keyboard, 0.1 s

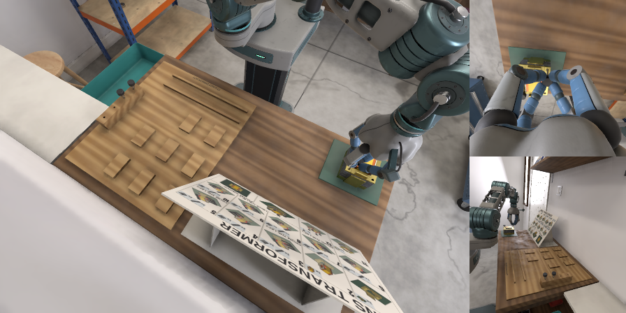R 310 493 222, 0 100 0, -37 0 93, 15, tips 0 -17 156, 16 0 157, 0 17 156, -18 0 156. Base. Camera 617, 1 91 42, 100 -1 0

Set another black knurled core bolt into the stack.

> d1 f2 x15
